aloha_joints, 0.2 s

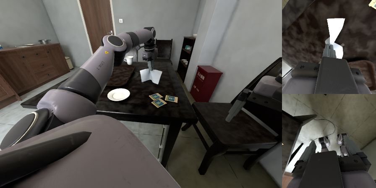R joints 113 4 -89 73 -69 99 -109, 436 12 875, 0 0 -100, 0 -100 0, 94. L joints -62 141 44 28 125 -86 -103, 573 542 862, 20 4 -98, -98 -8 -20, 2. Torso joints 137. Camera 114 70 1081, 51 66 -55, 79 -62 0
[-1.077, 2.455, 0.774, 0.481, 2.175, -1.502, -1.805, 0.02, 1.973, 0.062, -1.560, 1.268, -1.197, 1.720, -1.904, 1.00, 0.137]

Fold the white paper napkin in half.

[-1.062, 2.425, 0.776, 0.552, 2.155, -1.412, -1.785, 0.01, 1.973, 0.062, -1.560, 1.268, -1.196, 1.720, -1.904, 1.00, 0.137]
